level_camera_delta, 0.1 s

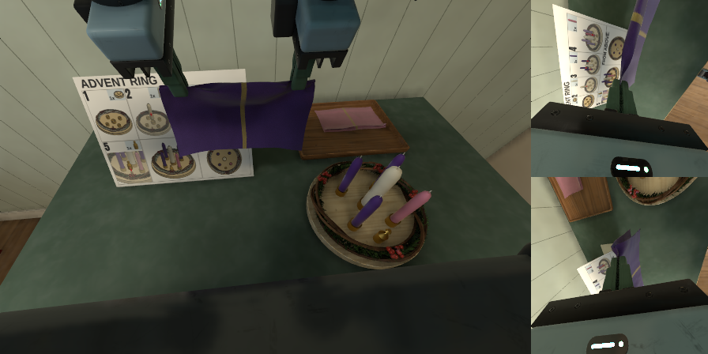R 49 154 291, -3 94 33, 10 34 -94, 2. L -124 152 270, -4 94 34, 10 34 -93, 3. Base. Head -6 54. Camera 514, 0 81 58, 100 0 0

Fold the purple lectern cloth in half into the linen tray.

R500500500500500500498 L500500500500500500498 B506464500
